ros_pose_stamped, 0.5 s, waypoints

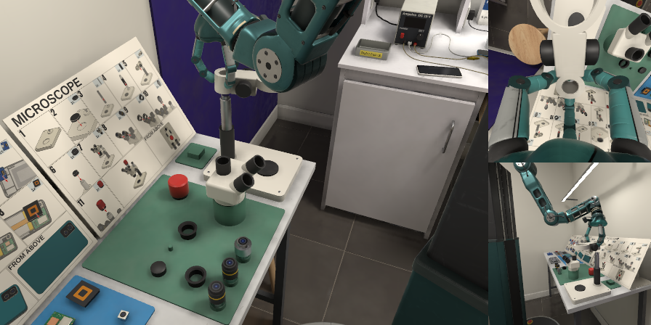R 476 -101 248, -5 -2 -100, -10 99 -2, 37, tips 0 -27 152, 25 15 152, -21 12 150. Base. Camera -138 462 677, 55 -55 -63, -72 -69 -1
pose: {position: {x: 0.4763, y: -0.1008, z: 0.2482}, orientation: {x: 0.052, y: -0.998, z: 0.011, w: 0.024}}
gripper: {position: 0.0372}
thumb: {thumb_x: 0.0000, thumb_y: -0.0272, thumb_z: 0.1517}
index: {index_x: 0.0252, index_y: 0.0145, index_z: 0.1517}
middle: {middle_x: -0.0212, middle_y: 0.0123, middle_z: 0.1502}
base: {forward: 0.0000, left: 0.0000, turn_left: 0.000}

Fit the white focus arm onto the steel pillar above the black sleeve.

pose: {position: {x: 0.4785, y: -0.1033, z: 0.2035}, orientation: {x: 0.011, y: -0.999, z: 0.029, w: 0.042}}
gripper: {position: 0.0226}
thumb: {thumb_x: 0.0010, thumb_y: -0.0051, thumb_z: 0.1418}
index: {index_x: -0.0009, index_y: -0.0060, index_z: 0.1346}
middle: {middle_x: -0.0003, middle_y: 0.0013, middle_z: 0.1402}
base: {forward: 0.0002, left: 0.0000, turn_left: 0.000}
